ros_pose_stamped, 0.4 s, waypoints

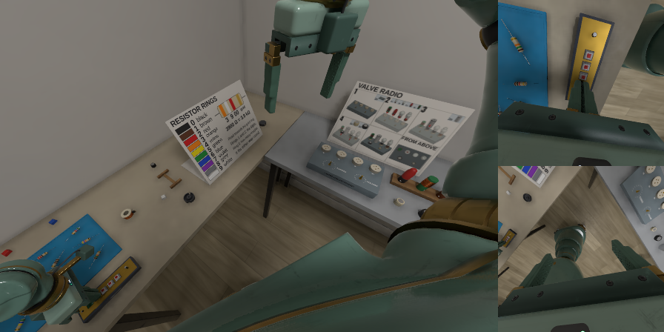R 341 -230 462, 0 0 -100, 0 -100 0, 110. L 313 344 43, 0 0 -100, -87 -49 1, 3. Base. Camera 123 -32 609, 58 -26 -77, -41 -91 0
right_pose: {position: {x: 0.3413, y: -0.2301, z: 0.4624}, orientation: {x: 1.000, y: 0.001, z: -0.002, w: 0.000}}
right_gripper: {position: 0.1100}
left_pose: {position: {x: 0.3131, y: 0.3437, z: 0.0430}, orientation: {x: 0.863, y: -0.506, z: -0.001, w: 0.003}}
left_gripper: {position: 0.0029}
base: {forward: 0.0000, left: 0.0000, turn_left: 0.000}

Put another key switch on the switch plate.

right_pose: {position: {x: 0.3412, y: -0.2301, z: 0.4624}, orientation: {x: 1.000, y: 0.001, z: -0.002, w: 0.000}}
left_pose: {position: {x: 0.3111, y: 0.3429, z: 0.0416}, orientation: {x: 0.863, y: -0.506, z: 0.000, w: 0.002}}
left_gripper: {position: 0.0000}
